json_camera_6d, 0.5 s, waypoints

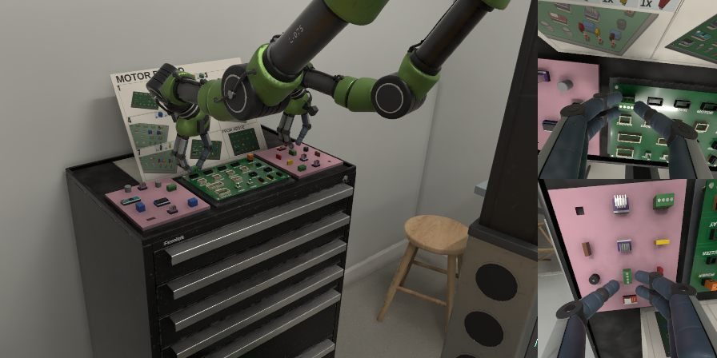R 74 -111 1501, -7 92 40, -77 20 -61, 20, tips 0 -19 146, 12 18 147, -12 18 147. L -197 -36 1329, -5 91 41, 77 -23 60, 15, tips 0 17 144, 12 -15 146, -12 -16 146. Base. Camera 593, 3 -90 -43
{"right": {"position": [0.074, -0.111, 1.501], "rotation": [0.639, 0.348, -0.686, -0.766, 0.202, -0.611], "gripper": 0.020, "thumb": [0.000, -0.019, 0.146], "index": [0.012, 0.018, 0.147], "middle": [-0.012, 0.018, 0.147]}, "left": {"position": [-0.197, -0.036, 1.329], "rotation": [-0.640, -0.346, 0.686, 0.766, -0.227, 0.601], "gripper": 0.015, "thumb": [0.000, 0.017, 0.144], "index": [0.012, -0.015, 0.146], "middle": [-0.012, -0.016, 0.146]}, "base": [0.000, 0.000, 0.000]}

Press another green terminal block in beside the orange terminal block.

{"right": {"position": [0.073, -0.101, 1.505], "rotation": [0.632, 0.350, -0.692, -0.771, 0.199, -0.604], "gripper": 0.020, "thumb": [0.000, -0.019, 0.146], "index": [0.012, 0.018, 0.147], "middle": [-0.012, 0.018, 0.147]}, "left": {"position": [-0.198, -0.035, 1.330], "rotation": [-0.642, -0.314, 0.700, 0.766, -0.208, 0.609], "gripper": 0.000, "thumb": [0.000, 0.008, 0.141], "index": [0.012, -0.008, 0.143], "middle": [-0.012, -0.008, 0.144]}, "base": [0.000, 0.000, 0.000]}
